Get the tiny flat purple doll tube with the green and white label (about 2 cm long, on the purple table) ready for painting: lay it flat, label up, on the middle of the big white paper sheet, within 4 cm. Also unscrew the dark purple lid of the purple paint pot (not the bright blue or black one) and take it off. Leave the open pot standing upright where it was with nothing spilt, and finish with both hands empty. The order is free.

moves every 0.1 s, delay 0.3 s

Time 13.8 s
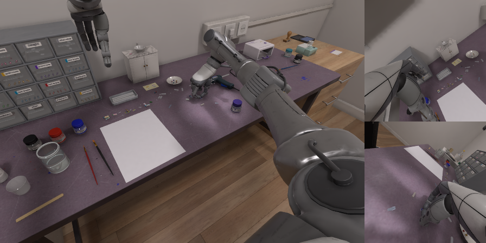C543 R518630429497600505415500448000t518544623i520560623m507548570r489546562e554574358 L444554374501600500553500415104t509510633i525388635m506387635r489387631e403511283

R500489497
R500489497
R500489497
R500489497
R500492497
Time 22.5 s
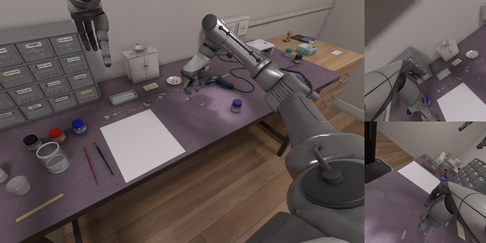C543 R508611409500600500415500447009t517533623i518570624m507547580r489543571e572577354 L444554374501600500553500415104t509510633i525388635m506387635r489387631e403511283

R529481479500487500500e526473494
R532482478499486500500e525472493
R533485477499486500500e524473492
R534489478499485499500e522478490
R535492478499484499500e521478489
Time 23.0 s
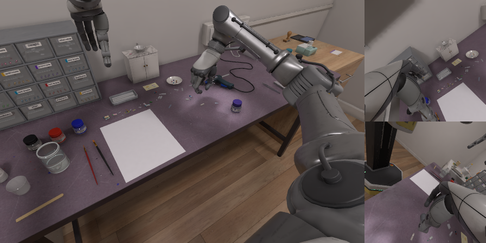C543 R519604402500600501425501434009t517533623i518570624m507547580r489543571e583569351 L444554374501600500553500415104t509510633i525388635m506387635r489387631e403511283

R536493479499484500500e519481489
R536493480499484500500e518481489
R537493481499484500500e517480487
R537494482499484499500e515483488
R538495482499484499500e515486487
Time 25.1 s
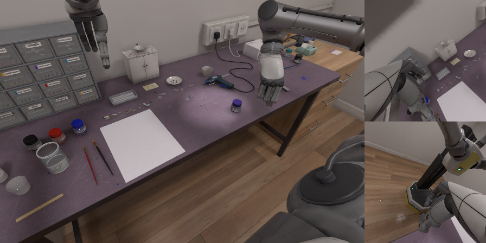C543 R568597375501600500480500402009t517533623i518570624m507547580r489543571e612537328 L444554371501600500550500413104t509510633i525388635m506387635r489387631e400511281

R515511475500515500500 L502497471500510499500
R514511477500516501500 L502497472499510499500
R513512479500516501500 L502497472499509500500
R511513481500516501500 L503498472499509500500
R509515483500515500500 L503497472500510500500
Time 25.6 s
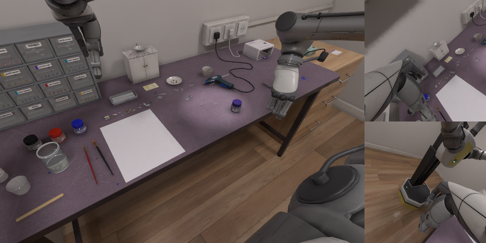C543 R575602364501600500456501410009t517533623i518570624m507547580r489543571e617523316 L446553359501600501536501407104t509510633i525388635m506387635r489387631e390510275

R507515486500515500500 L503498472500510499500
R505516489500515500500 L502498472499509499500
R502517490500516500500 L502498472499509500500
R500519489500516500500 L503498472499510500500
R498520488500516500500 L503497472499510500500
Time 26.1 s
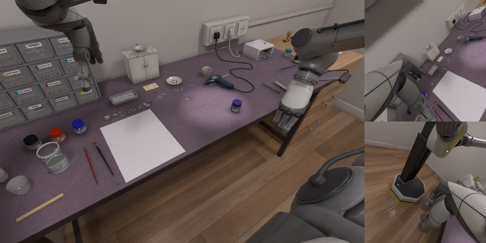C543 R580610355501600500433500426009t517533623i518570624m507547580r489543571e617513309 L447552345501600501520501402104t509510633i525388635m506387635r489387631e381510267

R496522488501515500500 L503497472499509500500
R494523488501515500500 L503498472500509500500
R493524487501515501500 L503498472500510499500
R492525486500516501500 L502498472499510499500
R491527487500516500500 L502498472499509500500
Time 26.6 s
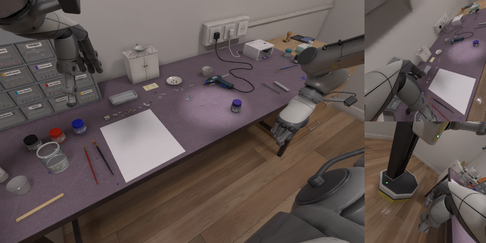C543 R580621350501600499415501447009t517533623i518570624m507547580r489543571e617511308 L449552331501600500503500400104t509510633i525388635m506387635r489387631e375510261

R489527487501515500500 L503497472500509500500
R488528486501515500500 L503497472499510500500
R488527486501516500500 L502498472499510500500
R487528486501516500500 L502498471499510500500
R488528487501516500500 L503497472500509499500
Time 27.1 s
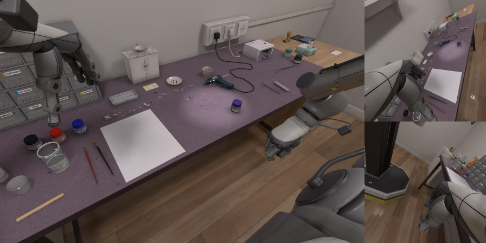C543 R576635344501600499404500472009t517533623i518570624m507547580r489543571e617514309 L450551317501600501486501401104t509510633i525388635m506387635r489387631e369512254

R488529487500515500500 L503497472500509499500
R488529487500513501500 L503498472499509500500
R488529486501512501500 L503498472499510500500
R487529487501511500500 L503498472499510500500
R486530486501510499500 L502498471499510500500
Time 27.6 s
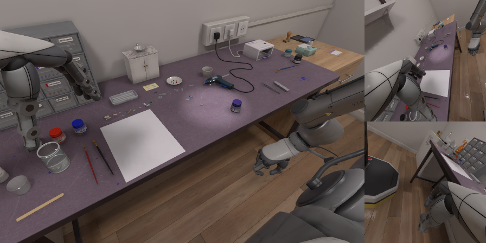C543 R569650339501600499400501500009t517533623i518570624m507547580r489543571e619522313 L452550304501600501470501405104t509510633i525388635m506387635r489387631e364513247

R486531486501509500500 L502499472500509500500e493502487
R485532485501509500500 L503498472500509499500
R484533485501509500500e495535516 L503498472499509500500
R483533486501509500500e491534519 L503498473499510500500
R484529488501508500500 L502498475499509500500
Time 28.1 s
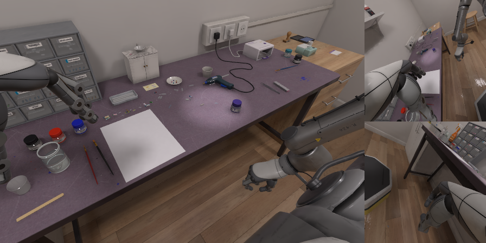C543 R563666332500600499402500519009t517533623i518570624m507547580r489543571e621536318 L453550290501600500454500411104t509510633i525388635m506387635r489387631e360515241

R488524489500507500500 L501498479499507499500
R491518492500505500500 L501498484499505499500
R493513493501504500500 L501499488500504500500
R496506496 L501499493
hold
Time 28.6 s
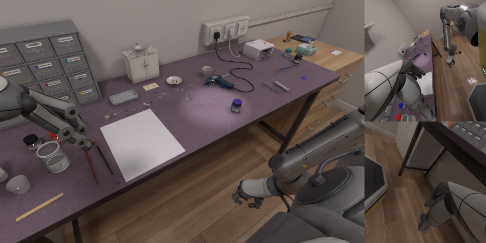C543 R555682326500600499406500534009t517533623i518570624m507547580r489543571e618553325 L455548277501600500441500419104t509510633i525388635m506387635r489387631e357517235

hold
hold
hold
hold
L499499497
hold
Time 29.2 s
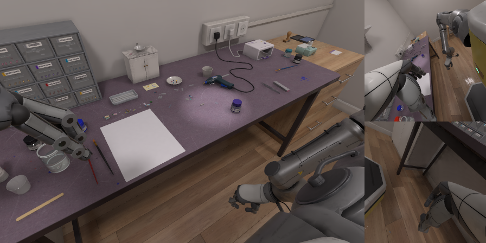C543 R553685325500600500407500537009t517533623i518570624m507547580r489543571e618557326 L455548275501600500438500422104t509510633i525388635m506387635r489387631e357517235

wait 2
R500500499
R500501499 L500501498
R500504499e499505502 L500505498e500504499
R500509500e499509502 L500509498e500509499
R500513500e499514501 L500513499e500514500
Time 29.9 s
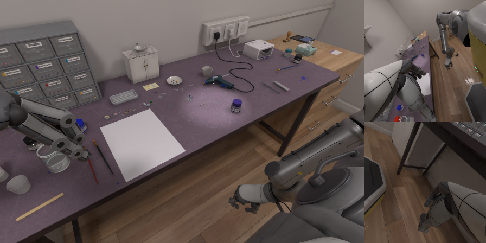C543 R553686325500600500407500537009t517533623i518570624m507547580r489543571e618557326 L455548274501600500438500422104t509510633i525388635m506387635r489387631e357517235

R500516499e500517500 L499516499e500518500
R500519499e500521500 L499520499e499522500
R499523499e499524501 L500523498e499524500
R500526499e499527501 L500526498e499526501
R500527499e499527501 L500527499e499526501
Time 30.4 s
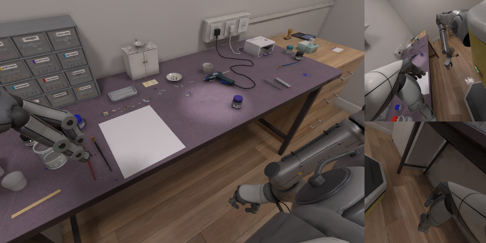C543 R553686325500600500407500537009t517533623i518570624m507547580r489543571e617557326 L455549274501600499438500422104t509510633i525388635m506387635r489387631e357516234

R500524500e499525501 L500525499e499525501
R500522500e500523500 L500522498e500523500
R500522499e500523500 L500523498e500524500
R500522499e500523500 L500523498e500525500
R500522499e500523501 L499523499e500525501
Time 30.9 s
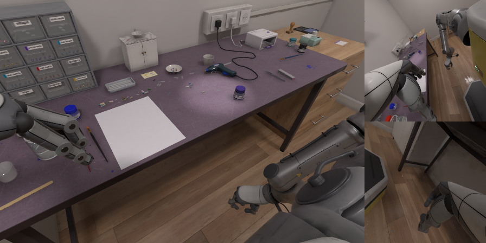C543 R553688325500600500407500537009t517533623i518570624m507547580r489543571e617558326 L455550274501600499438500422104t509510633i525388635m506387635r489387631e357517234

R500521500e500522500 L499521499e500523500
R500521499e499522501 L500521499e500522500
R500521499e500522501 L500521498e500523500
R500522499e500523500 L500522498e500524501
R500521500e500522500 L500521499e500523501
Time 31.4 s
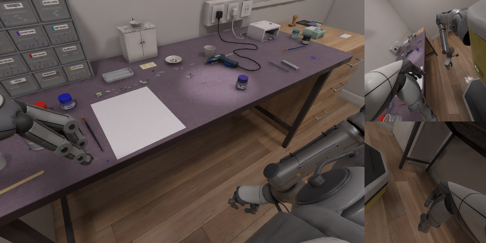C543 R553688325500600500407500537009t517533623i518570624m507547580r489543571e617558326 L455550274501600500438500422104t509510633i525388635m506387635r489387631e356517234

R500520500e500521500 L500521499e500522500
R500521499e500522501 L500522499e500523500
R500523499e499524501 L499523498e499525500
R500523499e499524501 L499522498e499524500
R500521500e500522500 L500521499e500522500
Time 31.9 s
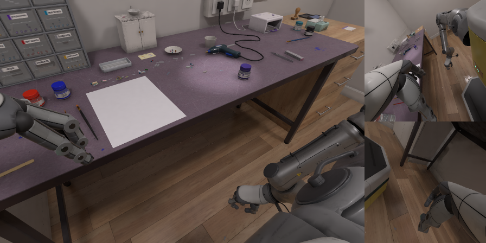C543 R553687325500600500407500537009t517533623i518570624m507547580r489543571e617558326 L455550274501600500438500422104t509510633i525388635m506387635r489387631e357516235

R500521500e500522500 L500522499e500523501
R500520499e500521500 L500521499e500523501
R500519499e500520500 L500519499e500522500
R500521499e500522500 L500522499e500523500
R500523500e499524501 L500523498e499524500
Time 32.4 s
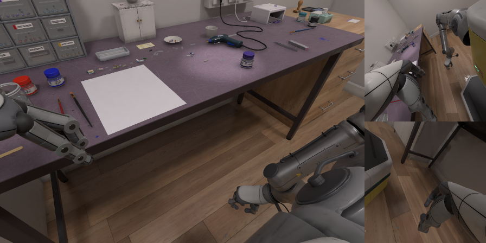C543 R553688325500600500407500537009t517533623i518570624m507547580r489543571e617558326 L455550274501600500438500422104t509510633i525388635m506387635r489387631e356517235

R500522500e499523501 L499522499e499524500
R500520500e500521500 L499520499e500522500
R500519500e500520500 L500520499e500522500
R500521500e500522500 L500521498e500523500
R500522499e500523500 L500522499e500524500
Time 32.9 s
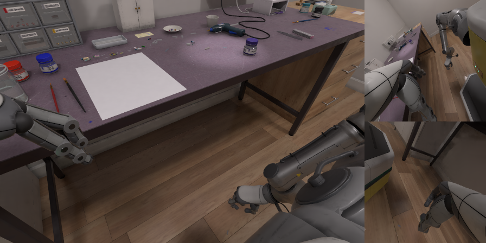C543 R553688325500600500407500537009t517533623i518570624m507547580r489543571e617558326 L455550274501600500438500422104t509510633i525388635m506387635r489387631e356517235

R500523499e500524500 L500524499e500525500
R500523500e500524500 L500523499e500525501
R500520500e500521500 L500521499e500523500
R500516500e500518500 L500517499e500521500
R500513499e500514500 L499513499e500517500
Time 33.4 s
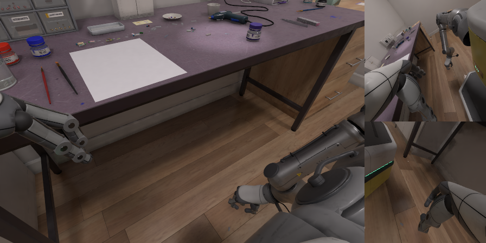C543 R553687325500600500407500537009t517533623i518570624m507547580r489543571e617558326 L455550274501600500438500422104t509510633i525388635m506387635r489387631e357516235

R500509499e500510500 L499509499e500512500
R500505500e500505501 L500505499
Re499503501
hold
hold
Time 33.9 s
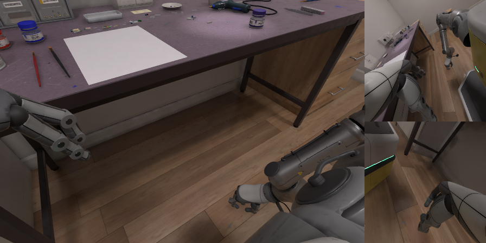C543 R553686325500600500407500537009t517533623i518570624m507547580r489543571e617557326 L455548274501600500438500422104t509510633i525388635m506387635r489387631e357517234

hold
hold
R500504499
R500509499
R500516500
R500521500
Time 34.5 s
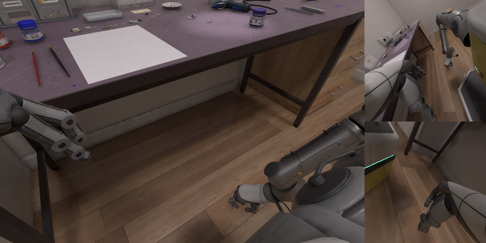C543 R553686325500600500407500537009t517533623i518570624m507547580r489543571e617558326 L455548274501600500438500422104t509510633i525388635m506387635r489387631e357517235

R499527500
R499531500
R500533500
R500533500e496533495
R500533500e496532494
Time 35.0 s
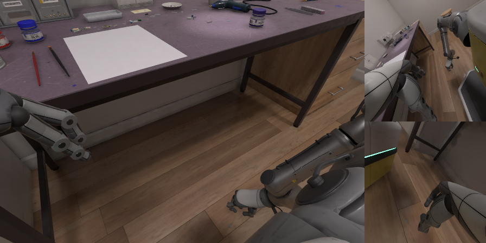C543 R553697325500600500407500537009t517533623i518570624m507547580r489543571e616566327 L455548274501600500438500422104t509510633i525388635m506387635r489387631e357517235

R500533500e495532493
R500529500e495527494
R500524500e495523494
R500517500e496517495
R500512499e497512496
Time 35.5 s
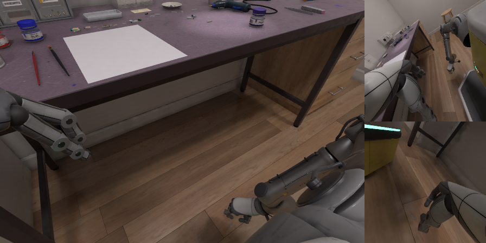C543 R553714325500600499407500537009t517533623i518570624m507547580r489543571e614582324 L455548274501600500438500422104t509510633i525388635m506387635r489387631e357517235

R499506500e498507498
R500502501e499503500
Re500501500
hold
hold
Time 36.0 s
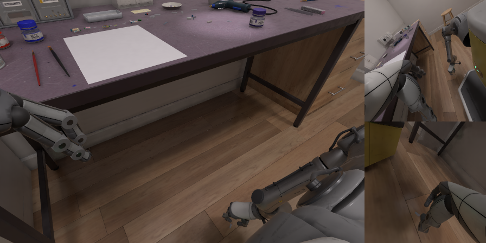C543 R553722325500600500407500537009t517533623i518570624m507547580r489543571e612591322 L455549274501600500438500422104t509510633i525388635m506387635r489387631e357517235

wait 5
R500501501499500500500t501503500i500497500
R499504501497500501500t501504499i500497499
R498507501496500502500t500502500i500499500
R498510500495500502500t500501500i500499500
R497512500494500502500t501503499i501497499m500500499r500500499
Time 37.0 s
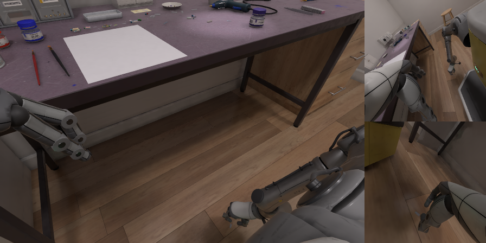C543 R553722325500600499407500537008t517534622i518568624m507547580r489543571e612591322 L455548274501600500438500422104t509510633i525388635m506387635r489387631e357517235

R497514501494500502500t500501500i500500499m500500501r500500501
R497513500494500503500t500499500i499500500m500500501
R499511500495500502500i499501501m500500501r500500501
R500508500496500501500t500499500
R499505500497500501500
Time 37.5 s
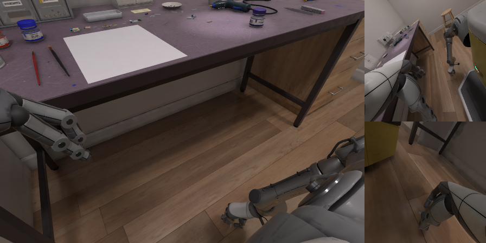C543 R551728325496599489407500537003t517537622i519567623m507547580r489543571e612597318 L455548274501600500438500422104t509510633i525388635m506387635r489387631e357517235

R500502501
hold
hold
hold
R500500500
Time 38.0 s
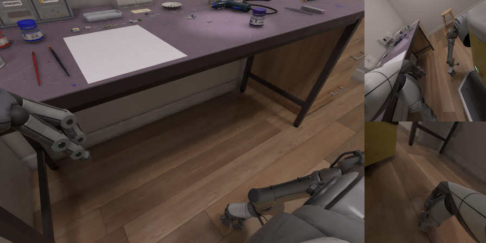C543 R551732325494598483407501537005t517536622i518567624m507547580r489543572e613603312 L455548274501600500438500422104t509510633i525388635m506387635r489387631e357517235

R500500499
R499501499
R499501499
R500502499
hold
R500501500
hold
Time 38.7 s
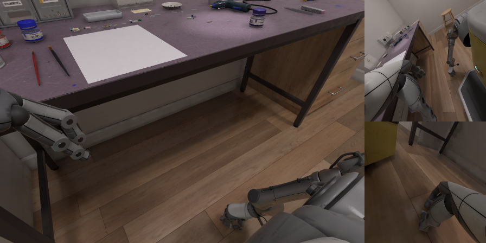C543 R551732325494598483407500537005t517536622i518567624m507547580r489543572e612604311 L455548274501600500438500422104t509510633i525388635m506387635r489387631e357517235

R500501500
hold
hold
R500500500
R500501500
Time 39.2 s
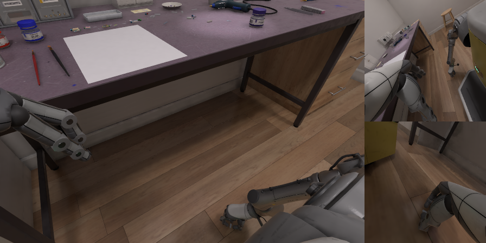C543 R551733325494598483407500537005t517536622i518567624m507547580r489543572e612605310 L455548274501600500438500422104t509510633i525388635m506387635r489387631e357517235

Ri500499500
R500499500
hold
Ri500499500
hold
Ri500499500
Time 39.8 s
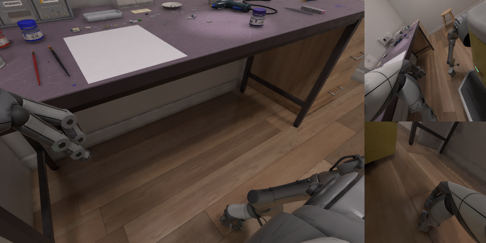C543 R551734325494598483407500537005t517536622i518567624m507547580r489543572e612605310 L455548274501600500438500422104t509510633i525388635m506387635r489387631e357517235

hold
R501499499
R501500499i500498500
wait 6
Rt500501500i500498500
Rt501504500i501495500
hold
Rt501504500i501495500
Rt501504500i500496500
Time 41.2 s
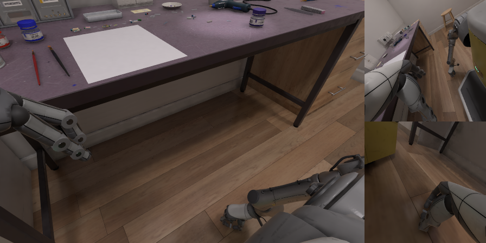C543 R551734325494598483407500537004t517536622i518566624m507547580r489543572e612605310 L455548274501600500438500422104t509510633i525388635m506387635r489387631e357517235

Rt501504500i500496500
R500500500t501504500i500496500
Rt500504501i500496500
Rt500502499i500498498m500500499r500500499
Rm500500497r500500497
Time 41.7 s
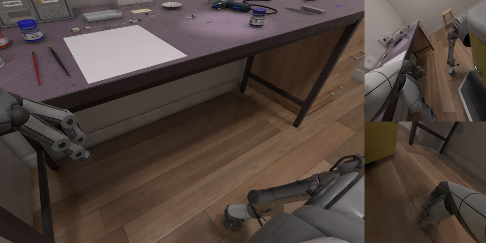C543 R551734325494598483407500537000t518542622i519560624m507547580r489543572e612605310 L455548274501600500438500422104t509510633i525388635m506387635r489387631e357517235

hold
Ri500498499m500500497r500500497
hold
Ri500498500m500500498r500501498
hold
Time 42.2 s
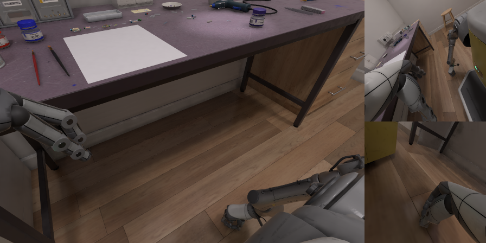C543 R551734325494598483407501537000t518542622i519559623m507547578r489543569e612605310 L455548274501600500438500422104t509510633i525388635m506387635r489387631e357517235

R500500500
hold
hold
hold
hold
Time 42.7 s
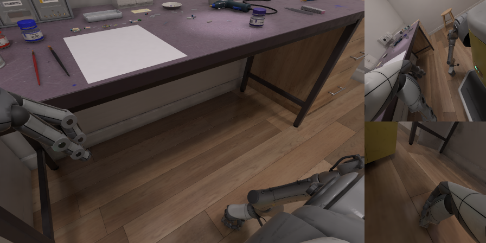C543 R551734325494598483407501537000t518542622i519558623m507547576r489544567e612606310 L455548274501600500438500422104t509510633i525388635m506387635r489387631e357517235

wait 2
R500499500
hold
R500498500
R500497500
R500496500
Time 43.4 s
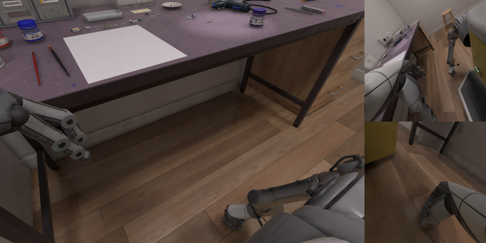C543 R551734325494598483407501537000t518542622i519558624m507547575r489544567e612605310 L455548274501600500438500422104t509510633i525388635m506387635r489387631e357517235

R500496500
R500496500
hold
hold
hold
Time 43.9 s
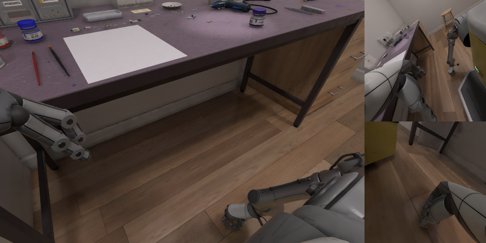C543 R551733325494598483407501537000t518542622i519558624m507547575r489544567e612604311 L455548274501600500438500422104t509510633i525388635m506387635r489387631e357517235

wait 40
R500497500
R500494500
R501491501
R501488501
R502486502
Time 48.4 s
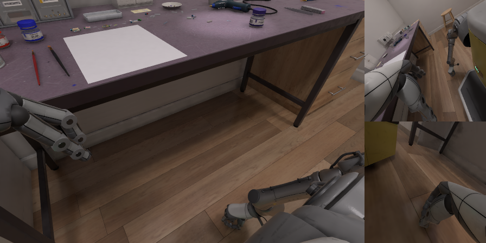C543 R551732325494598483407501537000t518542622i519558624m507547575r489544567e613604311 L455548274501600500438500422104t509510633i525388635m506387635r489387631e357517235

R502484503
R502483502
R502482502
R503482502
R502482502
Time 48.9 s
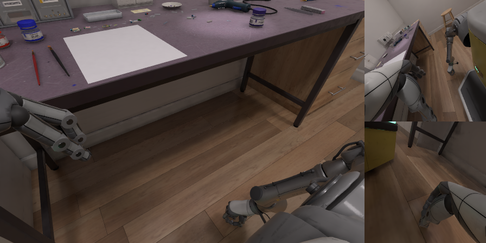C543 R552725326494598483407501537000t518542622i519558624m507547575r489544567e614597315 L455548274501600500438500422104t509510633i525388635m506387635r489387631e357517235

R503482502
R502482503
R501482502
R502482502
R502483502
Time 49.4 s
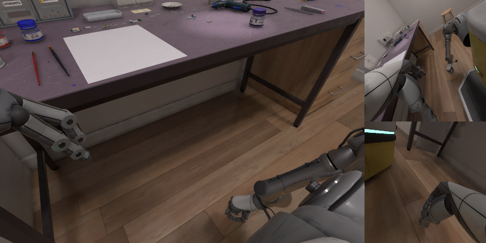C543 R553717327494598483407500537000t518542622i519558624m507547575r489544567e616588319 L455548274501600500438500422104t509510633i525388635m506387635r489387631e357517235

R502483502
R503482503
R502481503
R502482502
R502483501
